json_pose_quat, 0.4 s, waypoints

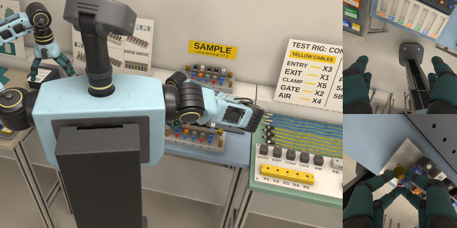R 355 -246 72, 0 0 -100, 38 -93 0, 15, tips 18 -16 130, 19 15 130, -19 6 130, -19 -3 131. L 361 203 341, 0 0 -100, 0 -100 0, 112, tips 19 66 131, 19 -66 131, -19 -66 131, -19 66 131. Base. Camera -620 -89 992, 75 -11 -66, -11 -99 4
{"right": {"position": [0.355, -0.246, 0.072], "rotation": [0.001, -0.981, -0.192, 0.001], "gripper": 0.015, "thumb": [0.018, -0.016, 0.130], "index": [0.019, 0.015, 0.130], "middle": [-0.019, 0.006, 0.130], "ring": [-0.019, -0.003, 0.131]}, "left": {"position": [0.361, 0.203, 0.341], "rotation": [0.001, -1.000, 0.000, 0.000], "gripper": 0.112, "thumb": [0.019, 0.066, 0.131], "index": [0.019, -0.066, 0.131], "middle": [-0.019, -0.066, 0.131], "ring": [-0.019, 0.066, 0.131]}, "base": [0.000, 0.000, 0.000]}

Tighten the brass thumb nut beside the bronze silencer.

{"right": {"position": [0.358, -0.237, 0.072], "rotation": [0.000, -0.999, 0.046, 0.000], "gripper": 0.000, "thumb": [0.019, 0.008, 0.118], "index": [0.019, -0.019, 0.109], "middle": [-0.019, -0.026, 0.105], "ring": [-0.019, 0.031, 0.103]}, "left": {"position": [0.362, 0.204, 0.341]}}
